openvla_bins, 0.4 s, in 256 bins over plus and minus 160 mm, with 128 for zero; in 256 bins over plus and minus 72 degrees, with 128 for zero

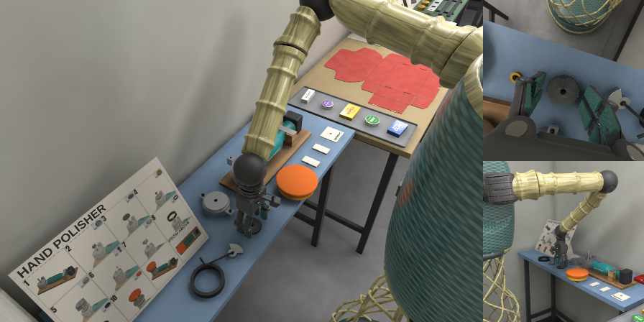R 32 185 1089, 5 71 70, -59 58 -55, 70. Base. Camera 929, -4 -71 -71

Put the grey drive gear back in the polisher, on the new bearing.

128 131 131 128 128 128 160 128 128 128
